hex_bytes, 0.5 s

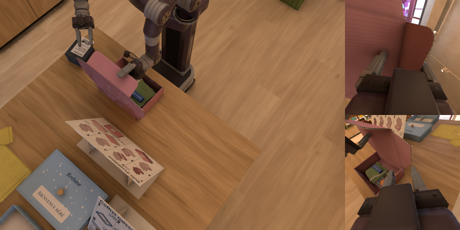R -385 1122 813, 10 42 -90, -99 0 -11, 45. L -191 1072 576, -61 -24 -76, 15 -97 18, 86. Base. Camera 1355, 3 93 37, 100 -4 0

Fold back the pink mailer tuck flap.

8008008008008008008558018647F580080080014C800800800
